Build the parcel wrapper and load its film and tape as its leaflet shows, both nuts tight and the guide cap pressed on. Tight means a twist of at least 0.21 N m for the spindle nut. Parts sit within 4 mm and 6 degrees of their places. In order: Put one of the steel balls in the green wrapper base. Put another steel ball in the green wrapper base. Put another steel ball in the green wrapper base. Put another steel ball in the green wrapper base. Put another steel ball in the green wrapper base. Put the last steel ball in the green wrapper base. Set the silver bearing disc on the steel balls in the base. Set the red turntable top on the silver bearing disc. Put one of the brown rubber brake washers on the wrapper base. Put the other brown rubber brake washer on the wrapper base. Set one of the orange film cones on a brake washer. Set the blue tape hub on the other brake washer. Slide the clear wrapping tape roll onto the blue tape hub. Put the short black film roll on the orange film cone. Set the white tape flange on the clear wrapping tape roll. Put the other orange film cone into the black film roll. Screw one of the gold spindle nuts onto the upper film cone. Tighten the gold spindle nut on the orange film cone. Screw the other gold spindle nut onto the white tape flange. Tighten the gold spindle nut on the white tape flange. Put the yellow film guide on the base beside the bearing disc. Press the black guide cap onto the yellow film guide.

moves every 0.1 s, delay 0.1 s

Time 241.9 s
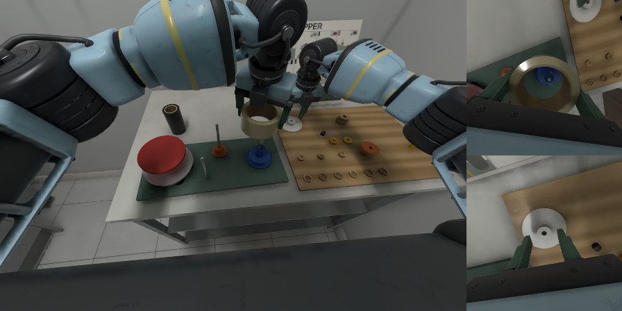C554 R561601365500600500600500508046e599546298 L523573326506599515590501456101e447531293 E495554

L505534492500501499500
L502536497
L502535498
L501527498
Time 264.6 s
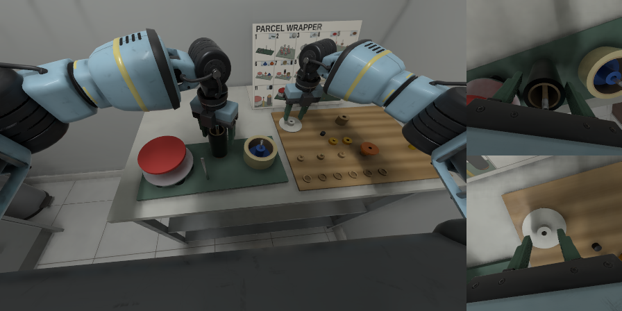C554 R561601365500600500600500508046e599546298 L492590329500600501592500460076e424535292 E495554

hold
L500489500
L501477499
L501465499
L500459499
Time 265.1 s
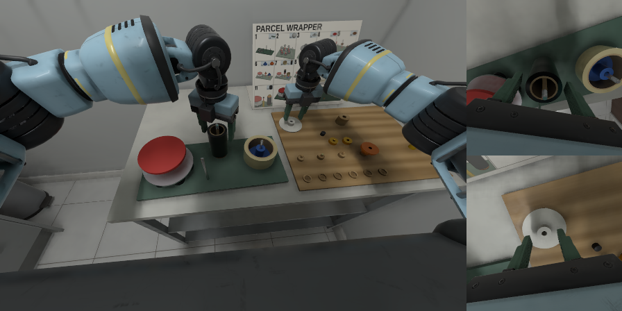C554 R561601365500600500600500508046e599546298 L492581328500600501592500460076e424531292 E495554

L493458499
L484463498
L472473496
L461483494
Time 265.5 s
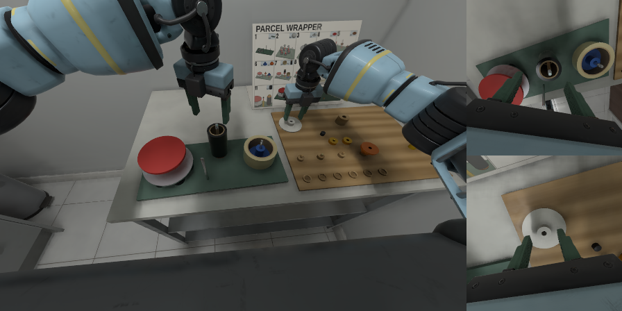C554 R561601365500600500600500508046e598546298 L485566327500600501592500460076e419523289 E495554

L456491492
L455494492e463497484
L456495494499500501500
L457494495
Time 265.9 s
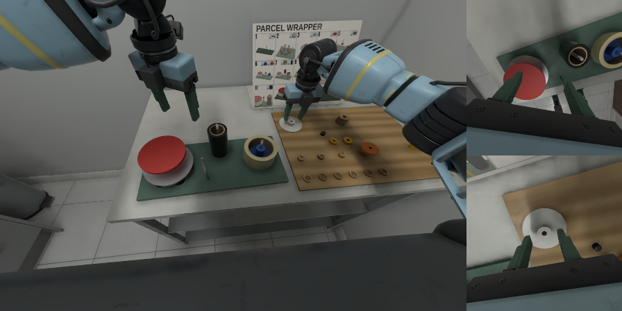C554 R561601365500600500600500508046e599546298 L466562324500600501592500460076e403522282 E495554

L457495495
L457497494
L457497494
L457495493e473500478
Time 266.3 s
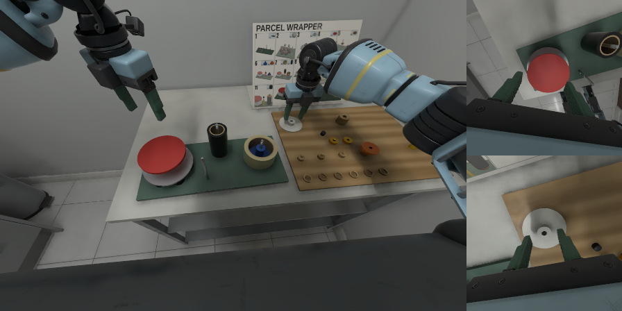C554 R561601365500600500600500508046e599546298 L448560322500600500592500460076e390524274 E495554

L457494493e474499476
L458495493
L466497494
L478497496
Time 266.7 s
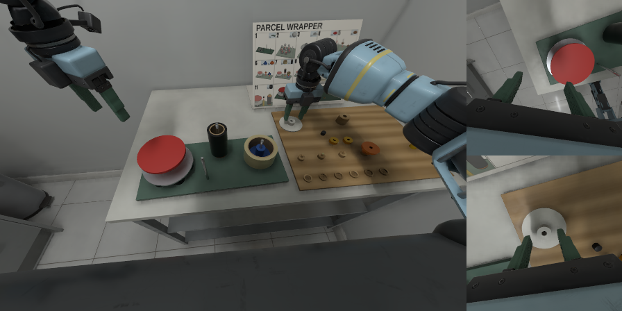C554 R561600365500600500600500508046e599546298 L430557319500600500592500460076e380524264 E495554

L490499498
L497500500
hold
hold
hold
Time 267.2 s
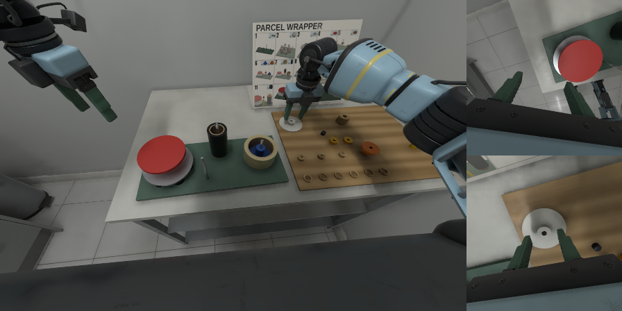C554 R561600365500600500600500508046e599546298 L428557318500600500592500460076e379524263 E495554

R500502500
R500505501
R500507501
R500506501
R500506500
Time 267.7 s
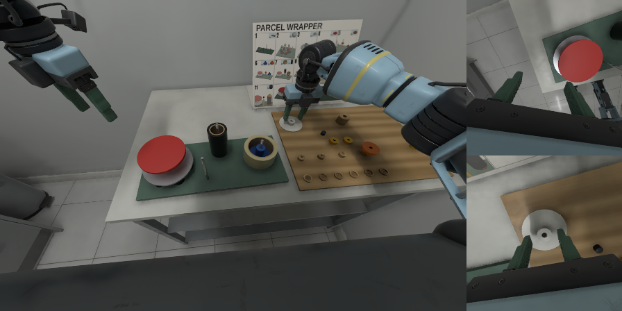C554 R561603365500600500600500508046e598547298 L428557318500600500592500460076e379524263 E495554

R499506500
R499506500
R500505500
R501505500
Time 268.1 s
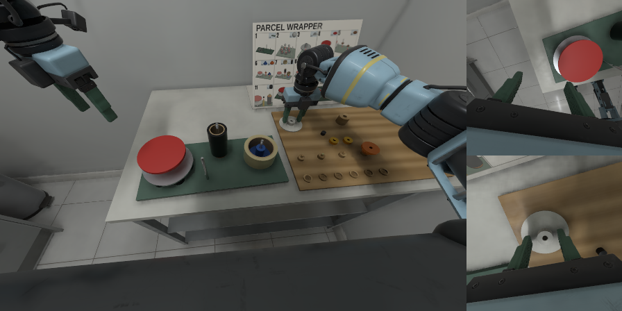C554 R560605365500600500600500508046e598548298 L428557318500600500592500460076e379524263 E495554

R501505500
R500504500
hold
hold
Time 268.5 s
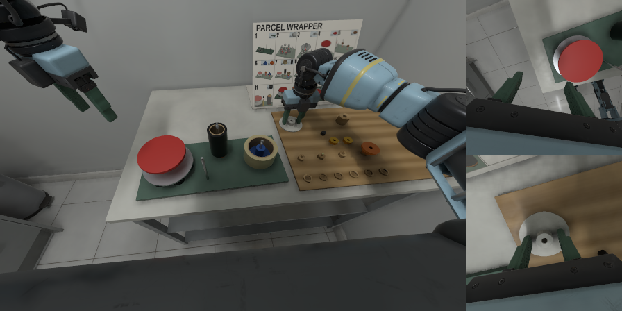C554 R561607365500600500600500508046e598549298 L428557318500600500592500460076e379524263 E495554

R500500500500500500493
hold
hold
R500500500500500500493
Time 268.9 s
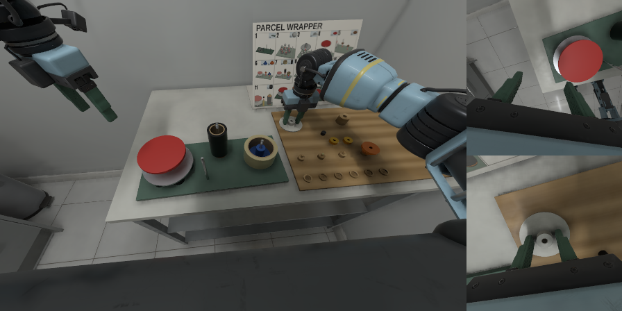C554 R561607365500600500600500508039e598549298 L428557318500600500592500460076e379524263 E495554

hold
R500500500500500500493
hold
R500500500500500500493
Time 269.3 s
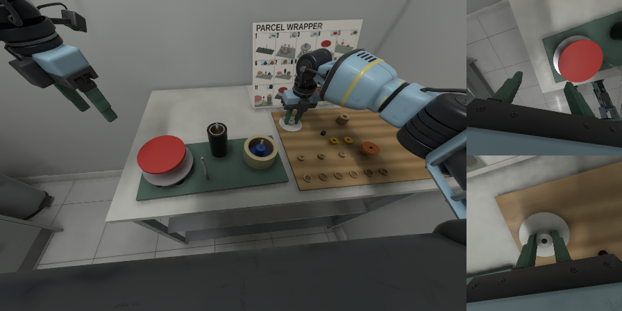C554 R561607365500600500600500508028e598549298 L428557318500600500592500460076e379524263 E495554

hold
R500500500500500500493
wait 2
R500491499
R499482499
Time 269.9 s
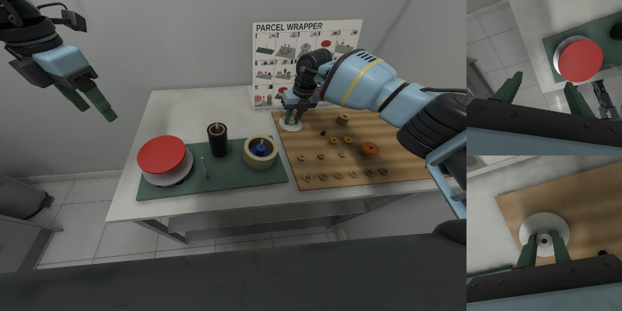C554 R561606365501600500600500508027e598548298 L428557318500600500592500460076e379524263 E495554

R499474498
R498471496
R495470493
R492471490
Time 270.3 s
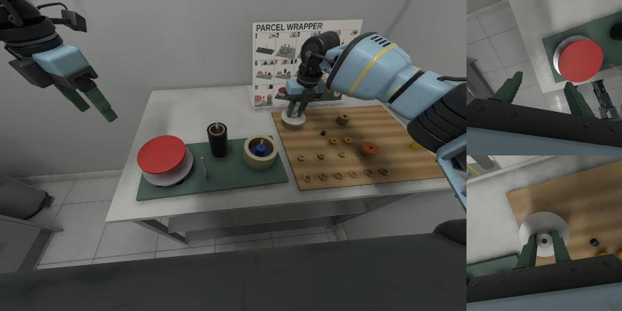C554 R559594363500600500600500508027e600543297 L428557318500600500592500460076e379524263 E495554

R489474487500499500500
R485477484500498500500
R483481481499498500500
R482482479499498500500
